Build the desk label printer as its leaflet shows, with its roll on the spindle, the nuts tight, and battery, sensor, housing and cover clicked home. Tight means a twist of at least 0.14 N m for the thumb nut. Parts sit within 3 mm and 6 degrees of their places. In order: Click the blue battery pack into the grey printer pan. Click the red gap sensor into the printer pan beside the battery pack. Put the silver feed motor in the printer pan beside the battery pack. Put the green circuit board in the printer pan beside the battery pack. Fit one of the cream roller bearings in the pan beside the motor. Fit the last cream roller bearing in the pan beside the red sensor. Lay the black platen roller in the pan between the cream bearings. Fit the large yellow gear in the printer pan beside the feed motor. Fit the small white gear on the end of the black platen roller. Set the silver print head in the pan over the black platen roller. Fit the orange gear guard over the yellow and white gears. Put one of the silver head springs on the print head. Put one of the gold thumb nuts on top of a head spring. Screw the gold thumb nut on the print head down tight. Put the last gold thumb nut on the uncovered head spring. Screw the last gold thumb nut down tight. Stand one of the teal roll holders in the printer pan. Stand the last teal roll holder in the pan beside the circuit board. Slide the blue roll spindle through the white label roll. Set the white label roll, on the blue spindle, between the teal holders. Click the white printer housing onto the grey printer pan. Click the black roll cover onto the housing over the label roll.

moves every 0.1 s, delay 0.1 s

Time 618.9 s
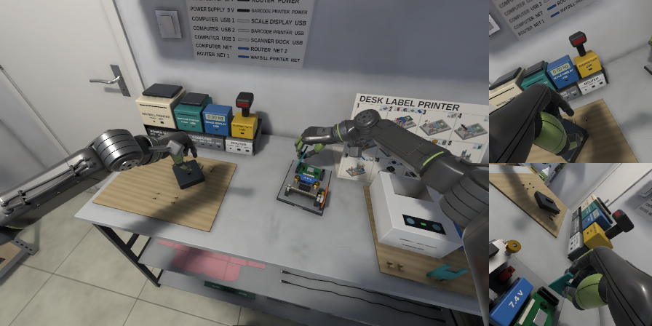C544 R552616385479596520408474530000t515539624i524554625m504553624r490543556l478542551e601568298 L466599357528594520483525405017t515476624i515431626m506456574r490459566l479461560e387578280 E500543

R501503499 L544503492501509500500
Rt503525489m500488494 L537507493500508500500
L525507494500506500500
R499498498 L515506496500504500500e508502506
Rt502525489m498487493 L507503498
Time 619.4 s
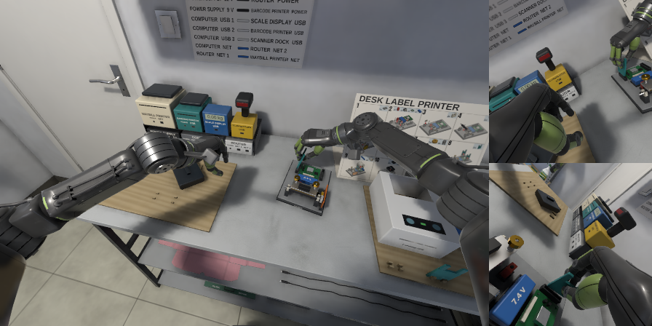C544 R552618385479596520408474530000t516539624i524554625m507553625r490543556l478542551e600569297 L487602353530594516469525408017t515476624i515431626m506456574r490459566l479461560e398583290 E500543

hold
hold
hold
R499500499500503498500
R499502499500505497500
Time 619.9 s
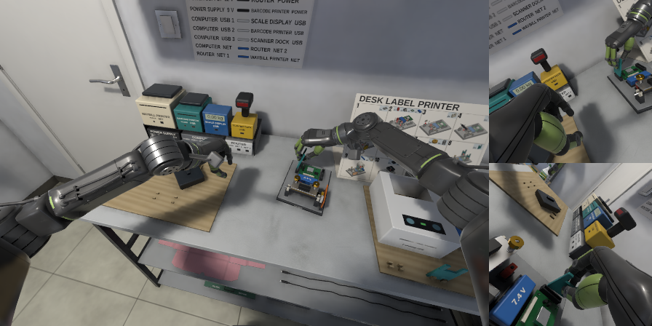C544 R552618385479596520408474530000t516539624i524554625m507553625r490543556l478542551e600569297 L489603353531594515468525409017t515476624i515431626m506456574r490459566l479461560e399583290 E500543

R500502499501504498500
R500503499
R501502498500500499500
R501500498499500498500
R499499499497501494500
